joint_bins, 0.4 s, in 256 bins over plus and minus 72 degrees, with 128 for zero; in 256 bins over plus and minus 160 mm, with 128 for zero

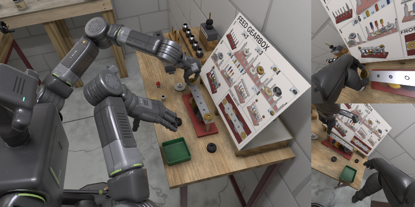R joints 118 14 -67 106 -103 111 -94, 437 10 209, 0 0 -100, 100 0 0, 96, tips 15 -12 123, 21 106 124, 4 106 125, -13 107 122, -28 104 102. L joints 130 40 -114 87 76 -80 80, 626 278 110, 0 -1 -100, -83 -56 0, 12, tips 15 -28 124, 16 -66 125, 6 -44 64, -10 -41 57, -21 -40 52. Torso joints 177. Base. Camera 440 -418 782, 2 67 -74, 98 -14 -10

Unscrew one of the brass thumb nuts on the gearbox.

127 128 127 128 128 128 128 255 128 128 128 128 128 128 128 128 128 128 128 128 128 128 128 122 107 126 102 138 96 174 0 128 128 128 128 128 128 128 127 127 128 127 127 128 128 128 130 128 128 128
